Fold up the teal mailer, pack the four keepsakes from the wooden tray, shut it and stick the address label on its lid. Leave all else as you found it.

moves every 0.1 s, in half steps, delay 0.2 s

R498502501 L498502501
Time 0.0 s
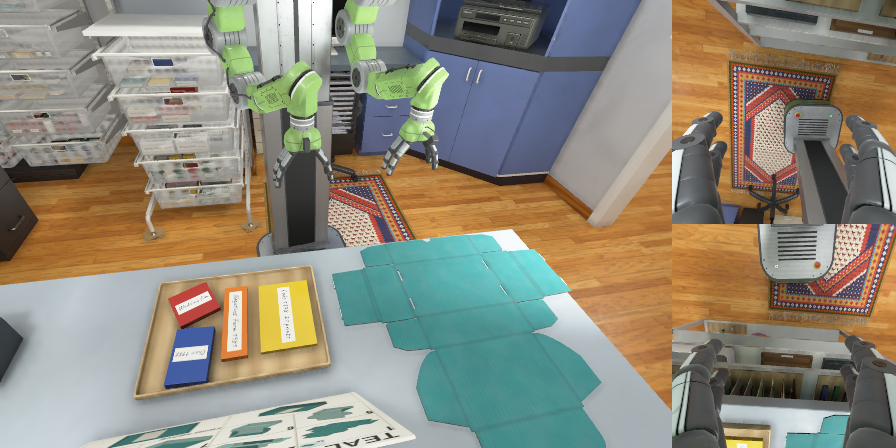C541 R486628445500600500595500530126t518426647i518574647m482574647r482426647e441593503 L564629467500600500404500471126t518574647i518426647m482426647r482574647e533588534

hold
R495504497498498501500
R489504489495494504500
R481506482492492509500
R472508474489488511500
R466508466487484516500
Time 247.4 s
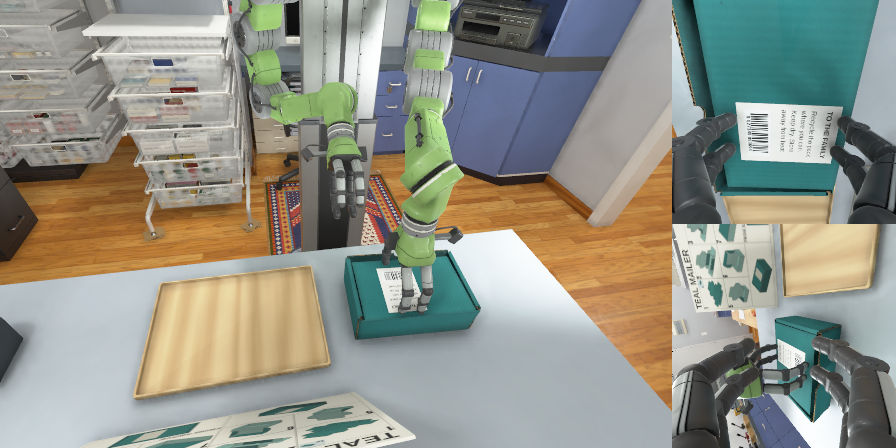C541 R514607386511557419492582557060t519462646i518538647m482538647r482463646e459595493 L542632356500600499513499401103t518562644i518442644m482440644r482564643e555564433

L503518510t500484502i500517501m500514502r500474504
R501506502 L503510510t500479501i500523500m500520501r500470502
L503504510
L505498506
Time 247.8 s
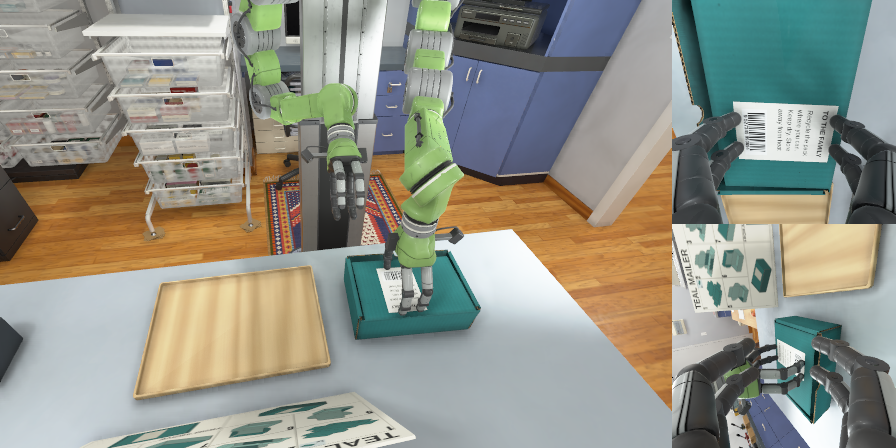C541 R514608386511557419492582557060t519462646i518538647m482538647r482463646e459595493 L542632356501600498513498401094t518556646i518446646m482446646r482560645e555564432

L504490505m500518500
L504480505
L507462505
L516448508
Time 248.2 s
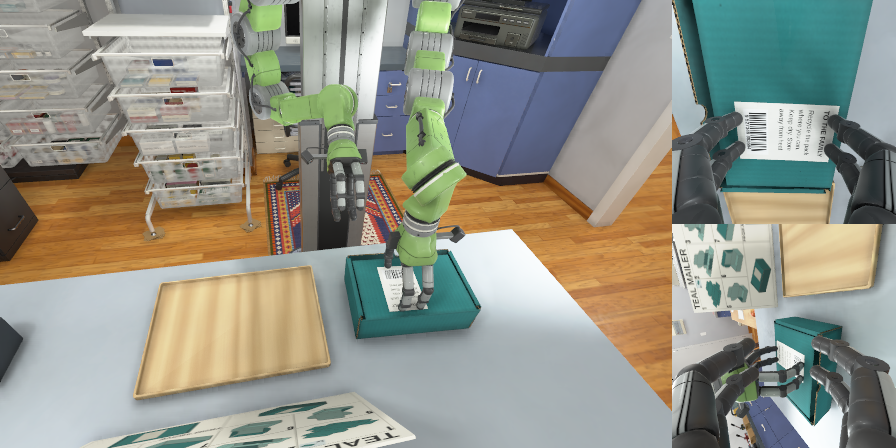C541 R514608385511558419492582557060t519462646i518538647m482538647r482463646e459595493 L542631356500600500513500401090t518554646i518447647m482447647r482555646e555564433

L526440510
L536442513
L553448519t500507501i500488501m500490500r500510500
L572456527t500510501i500485501m500487500r500516500
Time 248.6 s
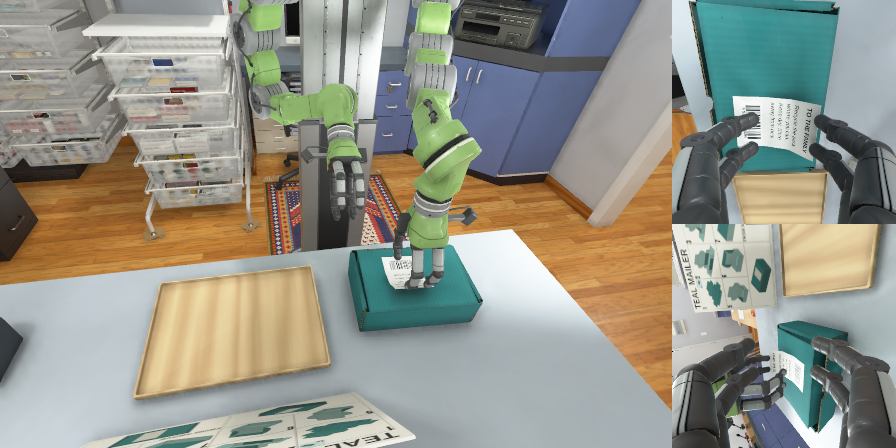C541 R514608386511557419492582557060t519462646i518538647m482538647r482463646e459595493 L545621357500600500513500401058t518539646i518465646m482463647r482537647e556561434

L583464531t500508500r500517499
L587468533r500512499
L588470535
L588470535
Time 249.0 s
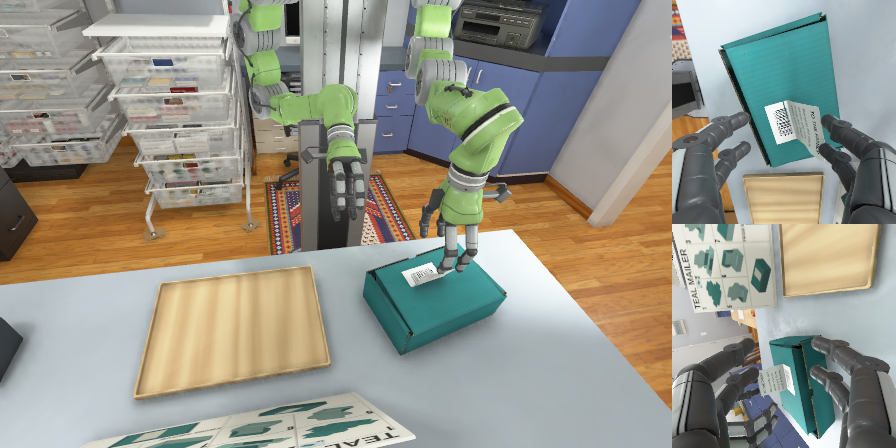C541 R514608386511557419492582557060t519462646i518538647m482538647r482463646e459595493 L560610362500600499513499401078t518547647i518453647m482453647r482551646e562560439

L587468533r500496500
L579470529r500494501
L550480519r500494501
hold
